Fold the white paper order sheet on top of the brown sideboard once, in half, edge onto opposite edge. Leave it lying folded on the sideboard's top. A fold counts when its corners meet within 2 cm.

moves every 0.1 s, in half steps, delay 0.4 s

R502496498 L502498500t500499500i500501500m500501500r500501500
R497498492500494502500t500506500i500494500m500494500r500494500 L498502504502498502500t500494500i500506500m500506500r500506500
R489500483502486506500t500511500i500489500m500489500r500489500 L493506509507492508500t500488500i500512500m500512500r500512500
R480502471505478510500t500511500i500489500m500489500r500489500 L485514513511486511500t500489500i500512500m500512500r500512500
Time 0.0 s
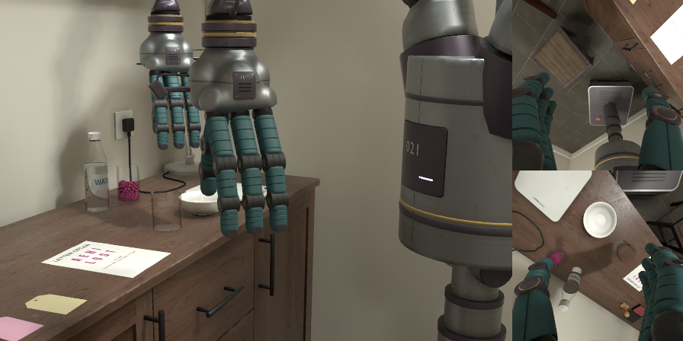C512 R444552627500600500536500407202t500381732i537616735m500616735r463616735e513378642 L489560491501600500465500594202t500620732i537383734m500383734r463383734e550379505

R473504460507472512500t500509499i500489499m500489499r500489499 L481518515515482515500t500491500i500511500m500511500r500511500
R467506456509468513500t500507499i500489499m500489499r500489499 L477522522517482517500t500493500i500511500m500511500r500511500
R467506458509468513500t500506500i500489500m500489500r500489500 L477522522519482517500t500494500i500511500m500511500r500511500
R467506458507468514500t500507500i500488500m500488500r500488500 L478520524519480517500t500494500i500511500m500511500r500511500
R469506458505466514500t500508500i500487500m500487500r500487500 L478520524519480519500t500493500i500511500m500511500r500511500
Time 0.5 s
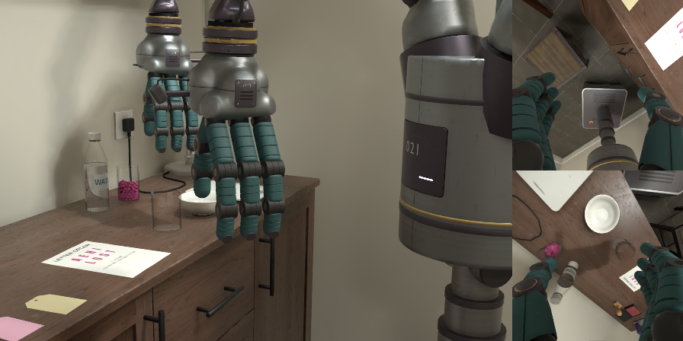C512 R439554621493600502552505415177t500395732i537600735m500600735r463600735e511379638 L485564495492599508456490589177t500605732i537400735m500400735r463400735e550382499

R469506460507466516500t500508500i500488500m500488500r500488500 L478522524519480519500t500492500i500511500m500511500r500511500
R467506460507468516500t500509499i500488500m500488500r500488500 L477522522519480519500t500491499i500511500m500511500r500511500
R467506460507468514500t500509499i500488500m500488500r500488500 L477522522519482519500t500490499i500511500m500511500r500511500
R467506462505468514500t500510500i500488500m500488500r500488500 L477522522519482519500t500490499i500512500m500512500r500512500
R467506460505468516500t500511500i500488500m500488500r500488500 L478522524519480519500t500490500i500512500m500512500r500512500
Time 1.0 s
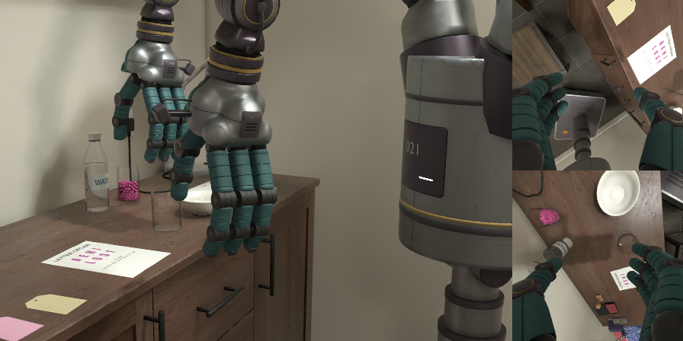C512 R430557611482598505573517434150t500404732i537582734m500582734r463582734e509381628 L478570502478596519444472578151t500596733i537416735m500416735r463416735e552389483

R467506460507466516500t500512500i500488500m500488500r500488500 L478522526519480519500t500489500i500512500m500512500r500512500
R469506460507466514500t500512500i500488500m500488500r500488500 L478522524519480521500t500489500i500512500m500512500r500512500
R469508462505468514500t500512500i500488500m500488500r500488500 L478526524519480521500t500489500i500512500m500512500r500512500
R467508462505468516500t500511500i500488500m500488500r500488500 L479532521521482521500t500489500i500512500m500512500r500512500
R465506462505468516500t500512500i500488500m500488500r500488500 L483538519521482521500t500489500i500512500m500512500r500512500
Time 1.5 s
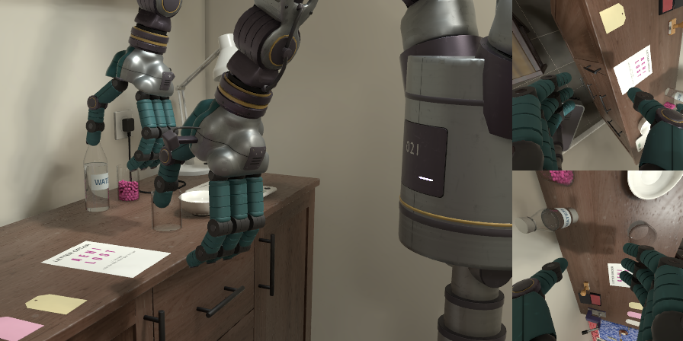C512 R418560599468595503588531464113t500421732i537562734m500562734r463562734e506385617 L469577509459587527436451560115t500580732i537436735m500436735r463436735e557404461

R467506462507468514500t500512500i500488500m500488500r500488500 L487548513519480521500t500488500i500512500m500512500r500512500
R467510464507466514500t500512500i500488500m500488500r500488500 L489560513519480521500t500488500i500512500m500512500r500512500e563686418
R470516468507468516500t500512500i500488500m500488500r500488500 L493558509517482519500t500488500i500512500m500512500r500512500e566676433
R474524472505468516500t500512500i500488500m500488500r500488500e501550394 L496546504515486515500t500488500i500506500m500506500r500506500
R478534475505468516500t500512500i500488500m500488500r500488500 L500526500511490511500t500488500i500504500m500504500r500504500
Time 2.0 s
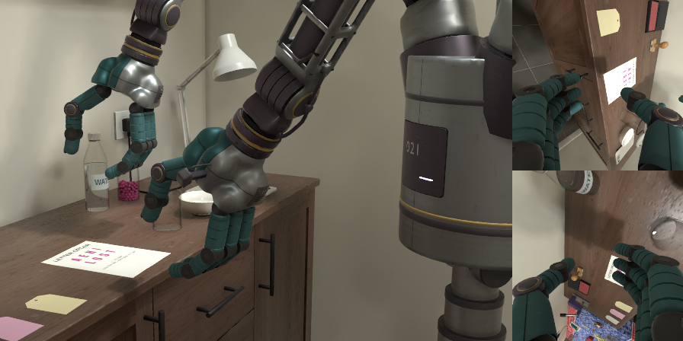C512 R409563588458591497591542494077t500438732i537543734m500543734r463543734e505389605 L463588514441575530436434539080t500563732i537455735m500455735r463455735e566435438

R485554487507468516500t500512500i500488500m500488500r500488500 L502510502t500488500
R489568493507468516500t500512500i500488500m500488500r500488500 Lt500488500
R496578498507466516500t500512500i500495500m500495500r500495500 L502498502t500497499i500503499m500503499r500503499
R498576502507472514500t500512500i500495500m500495500r500495500 Lt500490497i500506498m500506498r500506498
R500560506505480514500t500512500 Lt500496500i500500499m500500499r500500499
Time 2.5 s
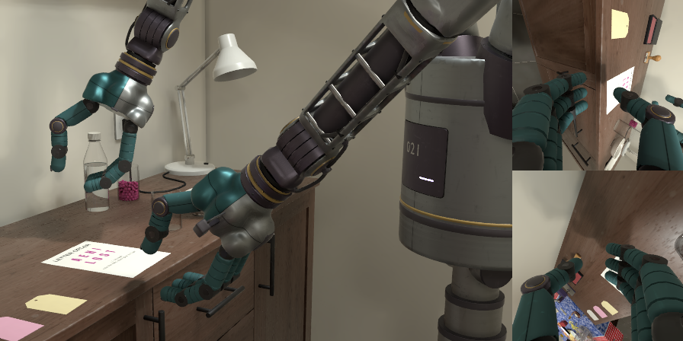C512 R403572581451586488583551521044t500454732i537526735m500526735r463526735e504402581 L462597515433567531439426527055t500548732i537464735m500464735r463464735e578464428

R502534504503488510500t500512500 Lt500493499i500502500m500502500r500502500
R502512506t500501500 Lt500501501i500497501m500497501r500497501
Rt500506498i500496499m500496499r500496499 Lt500498500i500500501m500500501r500500501
Rt500503500i500499500m500499500r500499500 Lt500501501i500498501m500498501r500498501
Rt500505500i500501500m500501500r500501500
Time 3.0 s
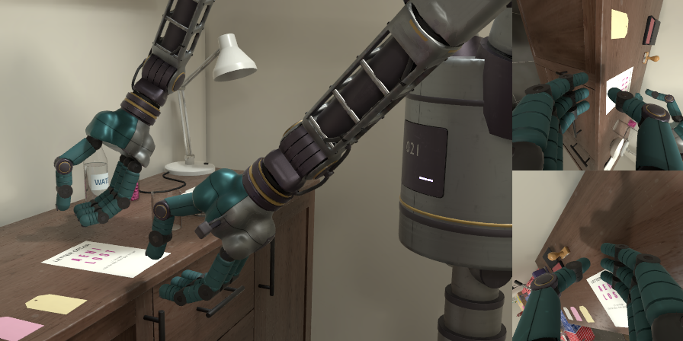C512 R402589580446582479571557542018t500472732i537518735m500518735r463518735e502426565 L462597515432567531439426527042t500537731i537467734m500467734r463467734e578465428

hold
R502496502t500503499i500499500m500499500r500499500 Li500499500m500499500r500499500
R502494504t500509496i500494498m500494498r500494498 L502494504
Rt500502500i500499500m500499500r500499500
Rt500506498i500498499m500498499r500498499
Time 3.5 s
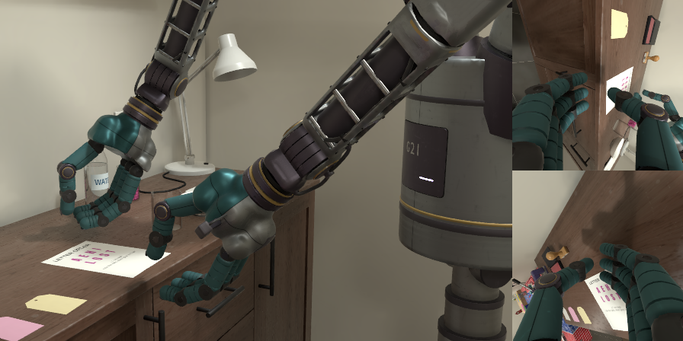C512 R402589580446582480570557542012t500477732i537518735m500518735r463518735e502427564 L462597515432567531439426527044t500538732i537465735m500465735r463465735e578465428

Rt500497502i500504501m500504501r500504501
Ri500503501m500503501r500503501
Rt500497502
R502500500
R502506500
R502508498
R502508498
R504508500
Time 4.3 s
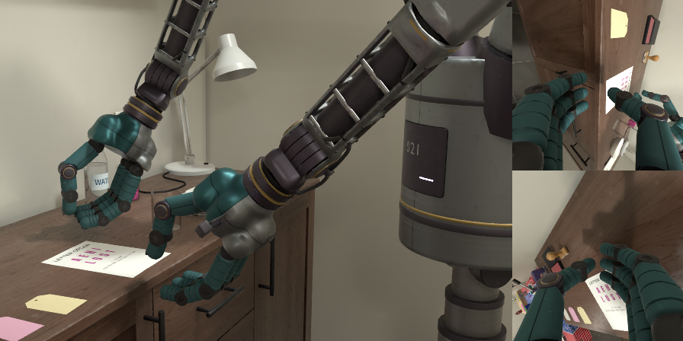C512 R402589580446582480570557542009t500480732i537517735m500517735r463517735e502427564 L462597515432567531439426527044t500538732i537465735m500465735r463465735e578465428

R504510500
R502508500
R502508498
R502508500
R502508500
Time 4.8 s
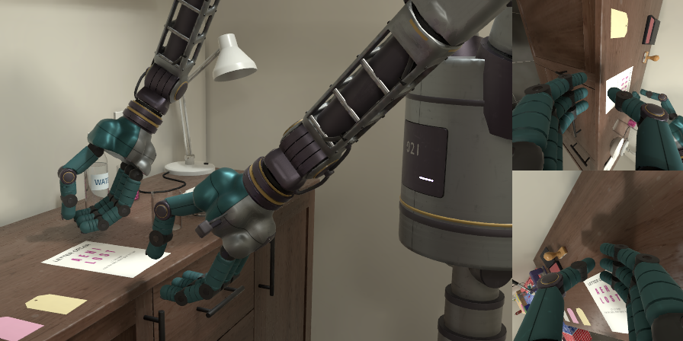C512 R402593580446582480570557542009t500480732i537517735m500517735r463517735e502430563 L462597515432567531439426527044t500538732i537465735m500465735r463465735e578465428

R502508502500498500500
R502508502
R502508502
R502508502
R502508502
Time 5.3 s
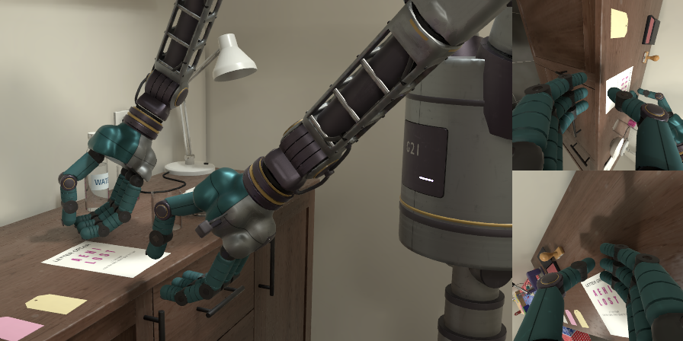C512 R402596579446582480570557542009t500480732i537517735m500517735r463517735e501432563 L462597515432567531439426527044t500538732i537465735m500465735r463465735e578465428

R502496502
Rr500504501
Rr500504501
Rr500502501
Rr500502501
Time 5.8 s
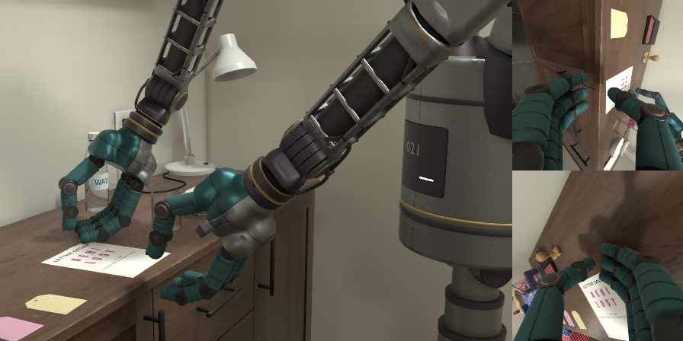C512 R402597579446582479570557542009t500480732i537517735m500517735r463515734e501434563 L462597515432567531439426527044t500538732i537465735m500465735r463465735e578465428

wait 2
R500500502r500502501 L498504502500500504500
R502502502 L492514505503500508500
R510504493500502500500r500503501 L486524505507500514500
R519502481 L482530503507500518500
R530500466502504502500r500506502 L484530503507500516500
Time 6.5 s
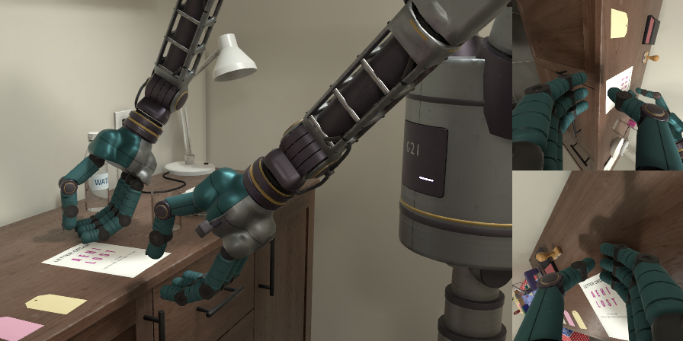C512 R402597579446582479570557543009t500479732i537517735m500517735r463517734e501434563 L462597515432567531439425527044t500538732i537465735m500465735r463465735e579466428

R537500457502504502500 L488522503507500514500
R543500451502504500500r500507503 L494512500
R545500451502504500500r500508503
R545502453500506500500 L500496502500498502500
R543502453r500508503
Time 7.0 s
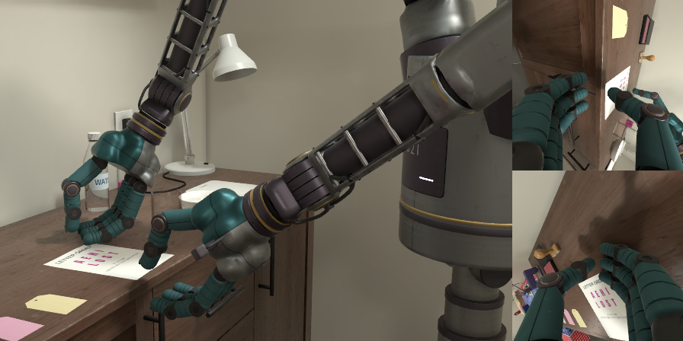C512 R406598574446582480571557541009t500480732i537517735m500517735r463515733e505434556 L457604516426557534448418524045t500538732i537465735m500465735r463465735e590491427

R537502459502504500500r500509503
R528502470
R517502483r500510503
R508504493500500500500
Rr500510504
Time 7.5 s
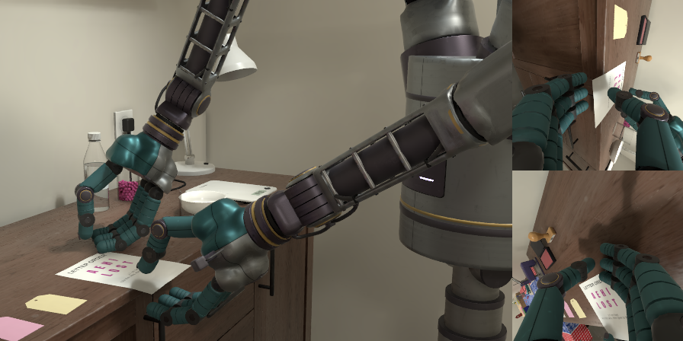C512 R418597561445582483573557538009t500480732i537517735m500517735r463516734e516433544 L456605516424555535450416522045t500538732i537465735m500465735r463465735e593494427

R502502502r500511504
Lt500496500i500504500m500504500r500504500
Rr500512504 Lt500485500i500507502m500513498r500507502
Lm500513497
L502496502t500484498i500507501m500513496r500507501
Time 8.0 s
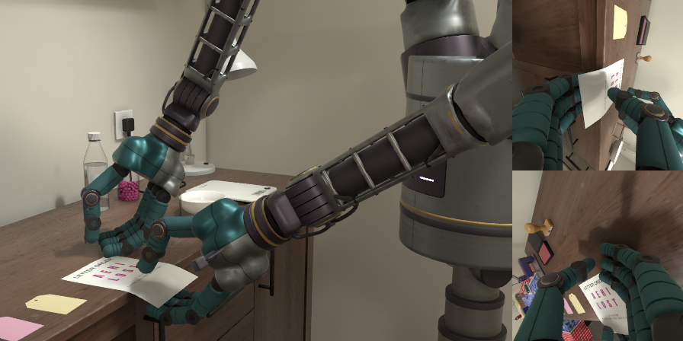C512 R420598558445582483573557537009t500480732i537517735m500517735r463515733e519432542 L456605516424555535450416522045t500538732i537465735m500465735r463465735e593494427

Rr500512505 Lt500483497i500509500m500512497r500509500
Rr500513505 Lt500484496i500510499m500511497r500510499
Li500510499m500510498r500510499
Rr500513504 Li500509498m500510497r500509498
Lm500511497
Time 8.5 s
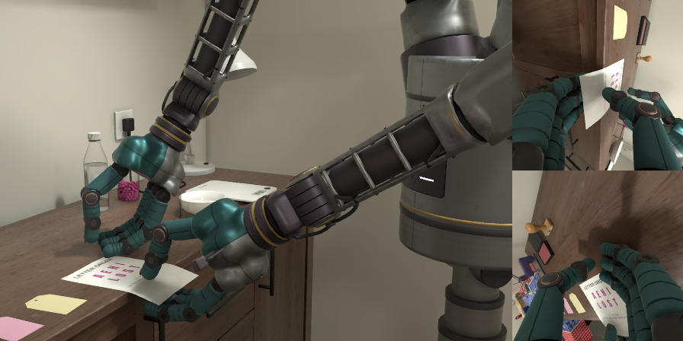C512 R420597558445582483573557537009t500480732i537517735m500517735r463516734e518432542 L457605516424555535450416522012t500521731i537473737m500480731r463473737e593494427

Lm500511496
Lm500512496
Rr500514504
hold
R502504502502500502500
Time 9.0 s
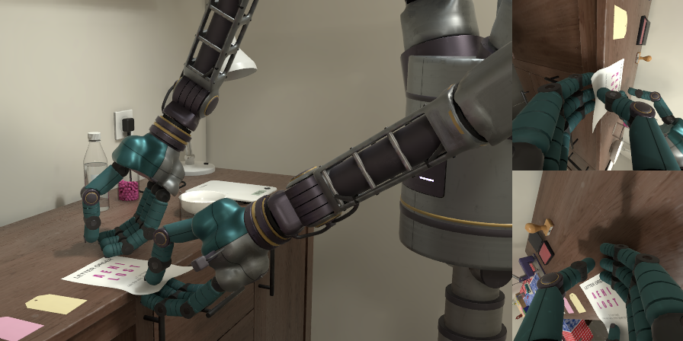C512 R420597558445582483573557537009t500480732i537517735m500517735r463517734e518432542 L457605516424555535450416522000t500513730i537486735m500487731r463486735e593494427

hold
Le506514502
L500498502e518528503
Le524536504
Le526536504
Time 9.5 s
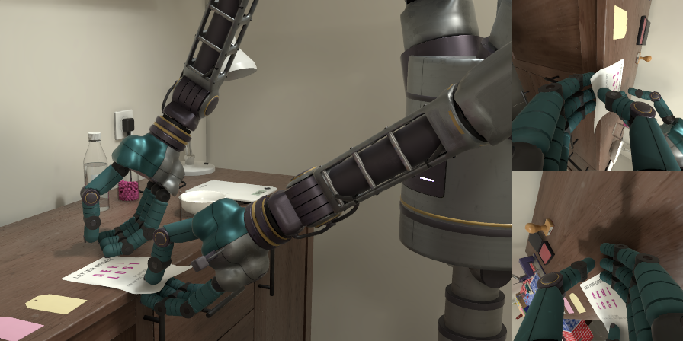C512 R420597558445582483573557537009t500480732i537517735m500517735r463517734e518432542 L457605516424555535450416522000t500514730i537486735m500487731r463487735e593494427

Rr500514504 Le526536504
Le524538506
Rr500514505 Le528538506
Le525538508
Le525538510
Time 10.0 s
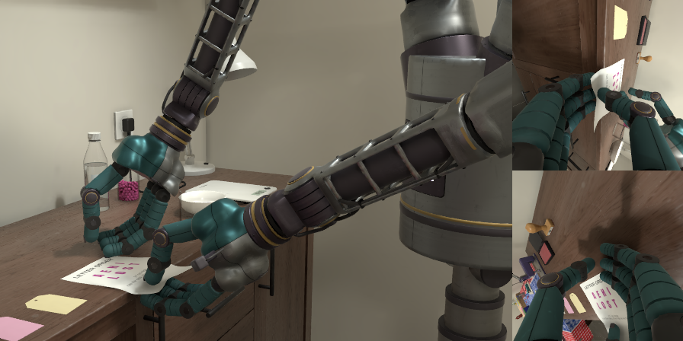C512 R420597558445582483573557537009t500480732i537517735m500517735r463517734e518432542 L456605516424555535450416522000t500514730i537486735m500487731r463487735e599502427

L500496504e517530509
L498490504496498494500e484492501
L494482506493498484500e441440492
R502506504 L489474509490498477500e395390493
Rr500514504 L485470511488498471500
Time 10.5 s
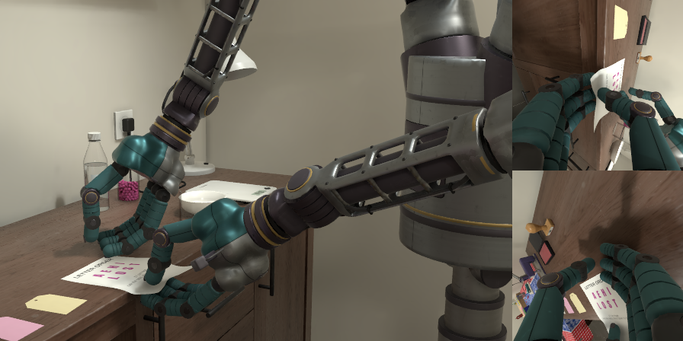C512 R420597558445582483573557537009t500480732i537517735m500517735r463518735e518432542 L456605516424555535450416522000t500514730i537486735m500487731r463487735e605510429

L483468509484496467500
L482466507484496467500e362342537
L481468509484498465500e371360555
R504506502 L477470512484500465500e376370568
L473470514486500465500e378376586
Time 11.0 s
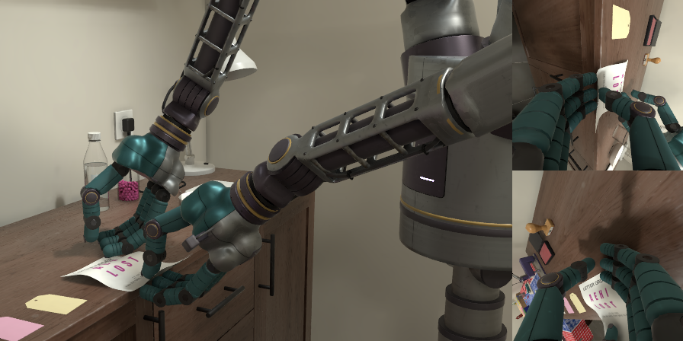C512 R420597558445582483573557537009t500480732i537517735m500517735r463518735e518432542 L454600517436572527434430527000t500514730i537487734m500488731r463487734e582484429

L473468512486500465500e392392591
L471468512484500467500e404424593
Rr500515505 L471470514484500467500e416462588
L469478516484500465500e422492587
L467486516486500467500
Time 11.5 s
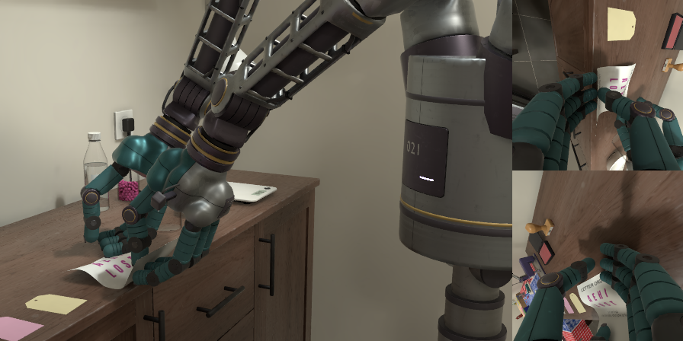C512 R420597558445582483573557537009t500480732i537517735m500517735r463517734e519432542 L449595519457588518418453533000t500514730i537487734m500488731r463487734e554453445

L463490521486500469500
R502504502 L463494521486500471500
L465498518489500479500
Rr500515505 L471502514491498489500
L482500507
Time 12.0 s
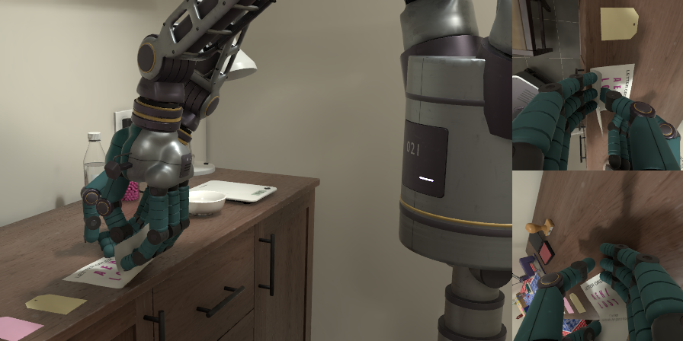C512 R420597558445582483573557537009t500480732i537517735m500517735r463517734e519432542 L442591522486599507409484537000t500514730i537487734m500488731r463487734e535451466

hold
hold
hold
L502498500
hold
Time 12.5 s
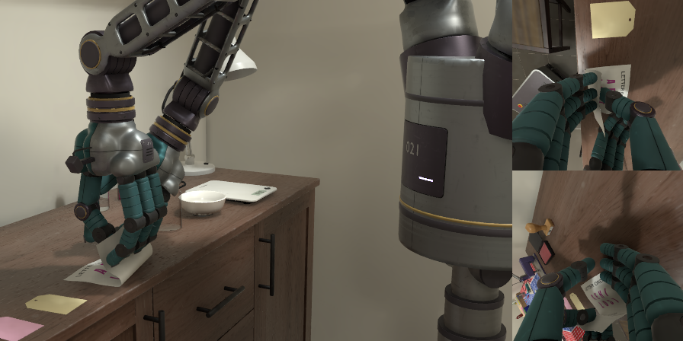C512 R420597558445582483573557537009t500480732i537517735m500517735r463518735e519432542 L436591525501600501407501538000t500514730i537487734m500488731r463487734e526457480

L502498498
hold
hold
hold
L494496502t500511502i500492500m500490504r500492500
